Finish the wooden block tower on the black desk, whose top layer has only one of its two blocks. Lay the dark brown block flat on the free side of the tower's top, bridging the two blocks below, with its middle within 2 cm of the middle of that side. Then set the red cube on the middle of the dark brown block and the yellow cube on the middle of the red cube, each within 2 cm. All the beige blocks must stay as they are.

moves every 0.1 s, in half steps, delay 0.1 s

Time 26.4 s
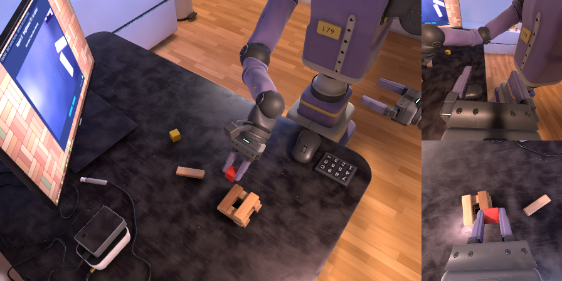C552 R505658346452567443423499564025e525634429 L585625382430507571571500571068e662597376

R496510477
R497506492
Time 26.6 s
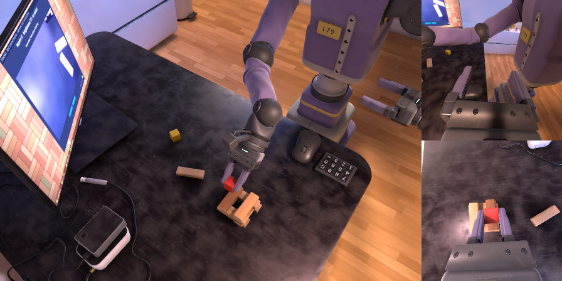C552 R504659340454567441420499560025e527631424 L585625382430507571571500571068e662597376

hold
hold
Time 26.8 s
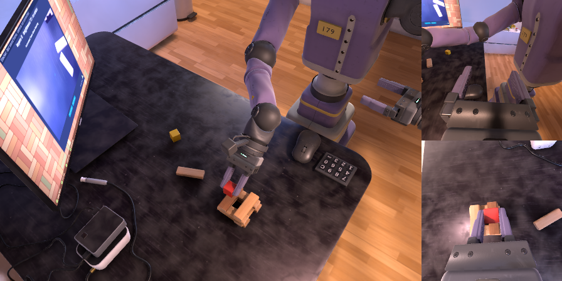C552 R504660338455566440420499560025e528630423 L585625382430507571571500571068e662597376

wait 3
R502498505
hold
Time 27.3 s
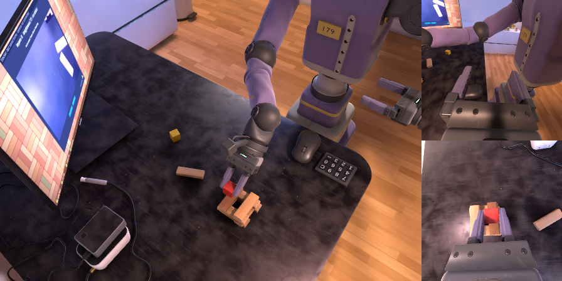C552 R504660338455566440420499560025e528630423 L585625382430507571571500571068e662597376

hold
hold
R500506504
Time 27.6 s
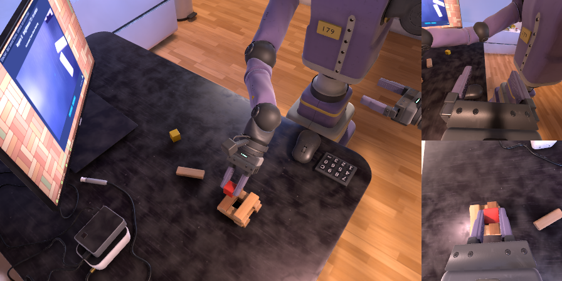C552 R504660338455566440420499560025e528630423 L585625382430507571571500571068e662597376

R500516504
R500518504
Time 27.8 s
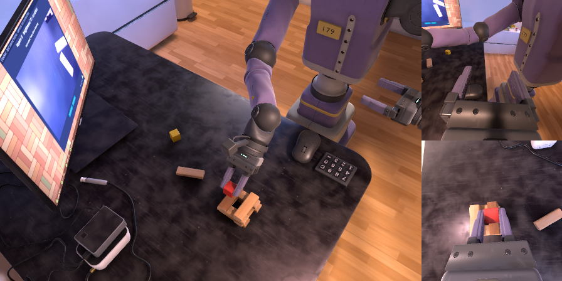C552 R504661338455566440420499560025e528630423 L585625382430507571571500571068e662597376

R500514504
R500512504
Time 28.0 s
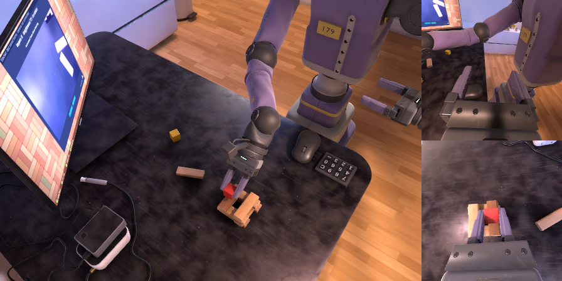C552 R504663338455566440420499560025e529630423 L585625382430507571571500571068e662597376

R500510504
R500506506
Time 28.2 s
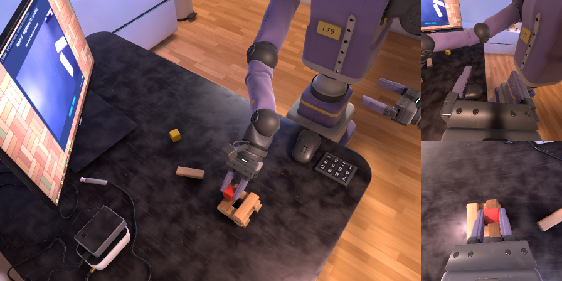C552 R504665338455566440420499560025e529630423 L585625382430507571571500571068e662597376

R502502505500500500518
R500500504
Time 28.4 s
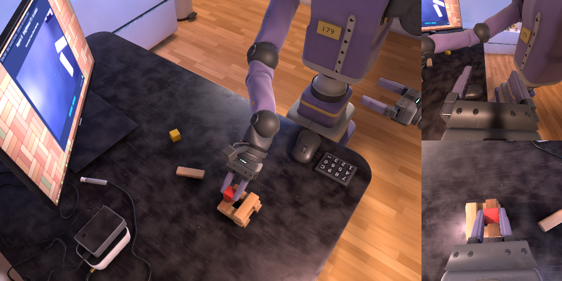C552 R504666338455566440420499560025e529630423 L585625382430507571571500571068e662597376

R500498504
hold
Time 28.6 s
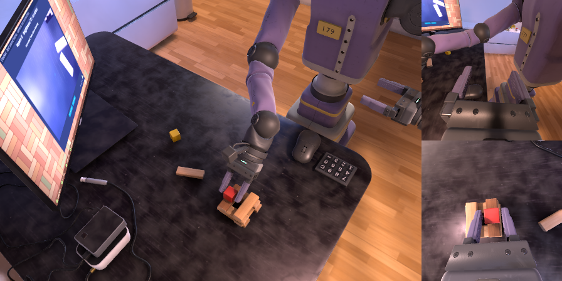C552 R504666338455566440420499560042e530630423 L585625382430507571571500571068e662597376

hold
hold
R506476513
